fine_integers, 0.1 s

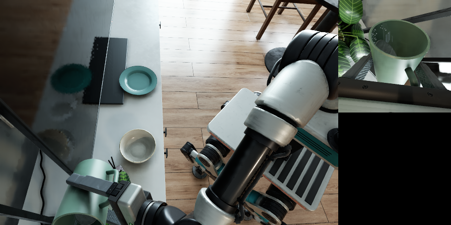R 323 722 323, 83 35 -44, 51 -15 85, 97. Camera 157 693 851, 29 -44 -85, -74 -67 10
32289,72187,32271,16153,17144,13478,9677

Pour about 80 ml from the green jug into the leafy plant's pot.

32838,71213,32886,16581,17264,13715,8677
